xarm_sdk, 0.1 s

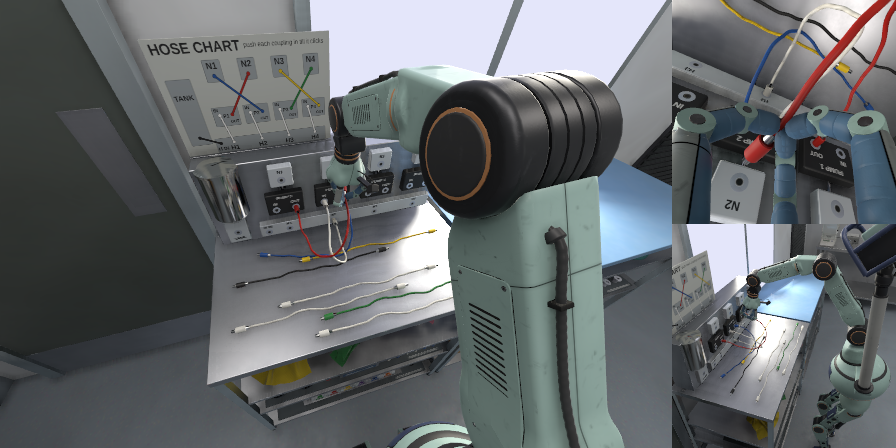R 576 28 246, 18 -1 -98, 6 100 0, 2, tips 0 -12 132, 7 6 131, -4 4 133. Base. Head -15 45. Camera 51 189 696, 68 -18 -71, -26 -97 0
arm.set_servo_cartesian([575.8, 28.1, 246.3, 179.8, 10.6, 176.4])
arm.set_gripper_position(13)
arm.move_thumb(0.0, -12.4, 132.0)
arm.move_index(7.2, 6.0, 131.2)
arm.move_middle(-3.9, 3.8, 132.6)
base.move(0.0, 0.0, 0.0)
head.move(-15.0, 44.9)

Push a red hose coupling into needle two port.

arm.set_servo_cartesian([610.8, 22.8, 240.8, 180.1, 11.5, 179.9])
arm.set_gripper_position(0)
arm.move_thumb(0.0, -6.9, 129.0)
arm.move_index(2.8, 1.7, 127.6)
arm.move_middle(3.2, -1.9, 126.4)
base.move(0.1, 0.0, 0.0)
head.move(-15.1, 44.9)
